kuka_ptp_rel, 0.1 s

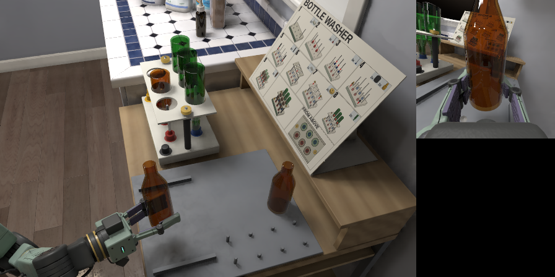R joints -3 9 47 130 62 -75 -53, 725 -157 919, 96 29 -2, 29 -93 21, 56. Torso joints 620. Base. Camera 689 -602 1582, 21 68 -70, 96 -28 1

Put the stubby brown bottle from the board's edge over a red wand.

PTP_REL {A1 -1.19, A2 1.72, A3 -2.98, A4 2.69, A5 -5.47, A6 -0.91, A7 -3.93}
GRIP(46.1)
